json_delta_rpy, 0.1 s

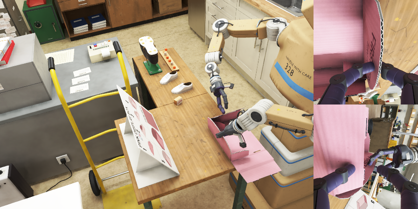R 403 -101 120, 18 92 -34, 0 35 94, 36, tips 0 -26 145, 0 27 147. L 472 25 90, 11 -51 -86, 99 4 10, 0, tips 0 21 144, 0 8 139. Base. Camera 930 716 1026, -17 -73 -67, -94 31 -10

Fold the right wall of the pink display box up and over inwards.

{"right": {"position": {"x": 0.0, "y": -2.0, "z": -3.1}, "rotation": {"roll": 0.4, "pitch": 0.0, "yaw": 0.1}, "grip": 0.29}}
